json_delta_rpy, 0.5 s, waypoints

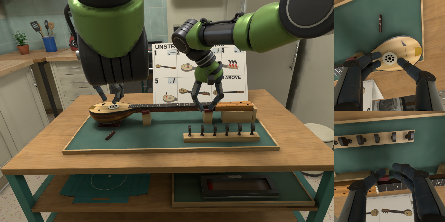R 554 71 985, 0 5 -100, -3 100 5, 14, tips 0 -16 146, 12 15 147, -12 15 146. L 599 411 1005, 0 0 -100, 35 94 0, 34, tips 0 26 145, 12 -25 146, -12 -25 147. Base. Camera -102 162 1289, 90 6 -44, 4 -100 -5

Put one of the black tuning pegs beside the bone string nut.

{"right": {"position": {"x": -71.1, "y": 56.1, "z": -20.0}, "rotation": {"roll": -0.4, "pitch": 0.4, "yaw": -0.7}, "grip": 0.12, "thumb": {"thumb_x": 0.0, "thumb_y": -0.3, "thumb_z": 0.1}, "index": {"index_x": 0.0, "index_y": 0.3, "index_z": 0.1}, "middle": {"middle_x": 0.0, "middle_y": -0.1, "middle_z": 0.7}}, "left": {"position": {"x": 0.1, "y": -0.2, "z": 0.0}, "thumb": {"thumb_x": 0.0, "thumb_y": 0.1, "thumb_z": 0.0}, "index": {"index_x": 0.0, "index_y": -0.1, "index_z": -0.1}, "middle": {"middle_x": 0.0, "middle_y": -0.1, "middle_z": -0.1}}, "base": {"forward": 0.1, "left": 0.1, "turn_left": 0.0}}
